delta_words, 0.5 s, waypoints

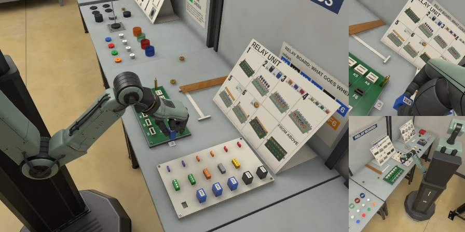R -13 670 605, 0 100 -1, 93 0 36, 4, tips 19 40 148, 21 73 150, 8 54 75, -14 51 67. Base. Camera 784, 0 71 71, 100 1 0

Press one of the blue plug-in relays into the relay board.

R left 35 down 2 away 189 tipaway 1 close 4t505534485i506468486m500500500r500500500
